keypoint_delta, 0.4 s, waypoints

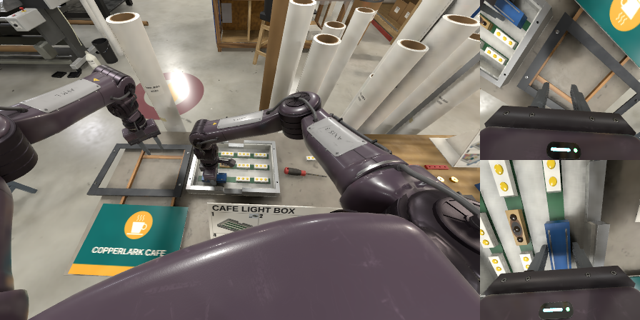R -115 663 329, 0 100 0, -4 0 -100, 48. L -353 536 395, 6 99 -9, -85 0 -52, 42. Base. Head -17 57. Camera 1573, 0 84 54, 100 0 0

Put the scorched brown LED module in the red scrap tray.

R501491501498500499498499499 L501500501495500497503501501 B500499500
